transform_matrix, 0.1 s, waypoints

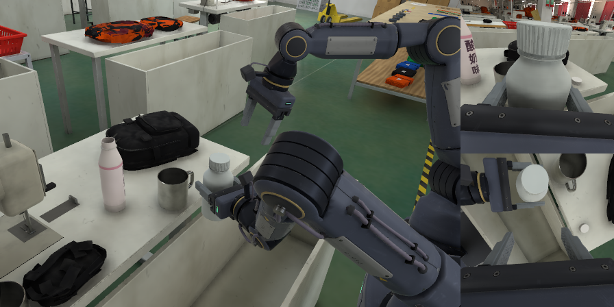R 524 5 261, 20 11 -97, 91 -38 15, 74. L 587 77 119, 91 -41 -10, -41 -91 0, 75. Camera 205 695 647, 41 -75 -52, -84 -53 9
right matrix: 0.353 0.913 0.202 0.524 0.919 -0.380 0.109 0.005 0.176 0.147 -0.973 0.261; gripper: 0.074
left matrix: 0.094 -0.409 0.907 0.587 -0.039 -0.912 -0.408 0.077 0.995 0.003 -0.102 0.119; gripper: 0.075

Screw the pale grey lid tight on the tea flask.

right matrix: 0.332 0.895 0.298 0.511 0.908 -0.389 0.155 -0.022 0.255 0.219 -0.942 0.272
left matrix: 0.101 -0.250 0.963 0.618 -0.022 -0.968 -0.249 0.115 0.995 0.004 -0.103 0.118; gripper: 0.069
